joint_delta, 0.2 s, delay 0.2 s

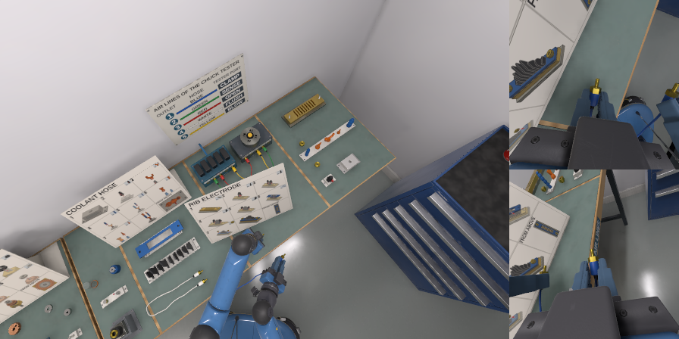R joints -26 6 101 -38 -68 72, 601 -107 65, 76 -27 -59, -54 -77 -34, 16. L joints -17 44 57 9 -88 -26, 684 -6 64, 15 -21 -97, -70 -71 4, 16. Torso joints 651. Base. Camera 636 -47 1157, 32 7 -94, 9 -99 -5

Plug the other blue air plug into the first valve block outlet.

R536568594610430391484 L567478604645487638484 B500500500
